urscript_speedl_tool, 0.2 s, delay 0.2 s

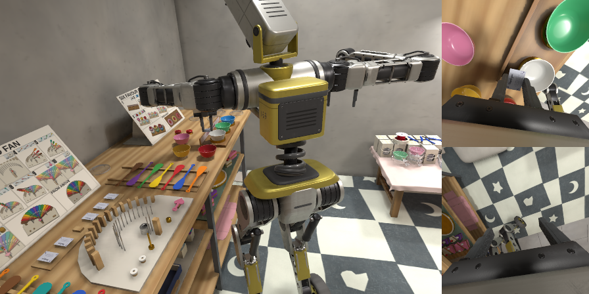R 516 386 1173, 0 100 0, 92 0 -39, 95. L -111 470 1221, 0 100 0, 100 0 -1, 30. Base. Camera 552, -4 43 90, 100 9 0

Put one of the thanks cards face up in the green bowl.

speedl(in_tool([0.000, 0.000, 0.000, 0.00, 0.00, 0.00]), a=5) # right
rq_move(36) # right
speedl(in_tool([0.205, 0.104, 0.004, -0.01, 0.00, 0.42]), a=5) # left
rq_move(194) # left
set_base([0.000, 0.000, 0.00])
